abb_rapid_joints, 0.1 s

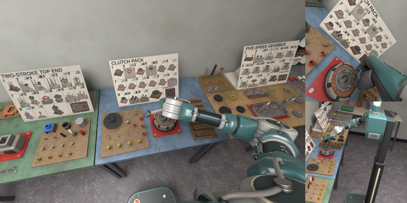R joints 37 49 -64 117 17 -78 62, 488 -158 920, 1 -14 -99, 100 0 1, 4, tips 15 33 124, 16 60 126, 6 44 74, -10 40 66, -21 39 60. Torso joints 814. Base. Head -11 53. Camera 126 -18 1527, 59 -11 -80, -19 -98 0
MoveAbsJ [36.7,49.5,-64.0,117.3,16.6,-77.8,61.9], vmax, fine, tool0;
g_MoveTo 4.2;
Set_thumb [14.9,32.8,124.3];
Set_index [15.9,60.1,125.6];
Set_middle [6.4,43.9,74.3];
Set_ring [-10.0,40.3,66.2];
Set_little [-21.1,39.1,59.8];
Set_torso [814.3];
Set_base [0.0,0.0,0.0];
Set_head [-11.0,53.0];

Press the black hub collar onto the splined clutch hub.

MoveAbsJ [34.3,48.5,-64.9,114.3,13.6,-74.6,62.7], vmax, fine, tool0;
g_MoveTo 4.7;
Set_thumb [15.4,32.3,124.9];
Set_index [15.8,60.4,125.6];
Set_middle [6.4,43.8,74.6];
Set_ring [-10.1,40.5,65.9];
Set_little [-20.8,39.1,59.9];
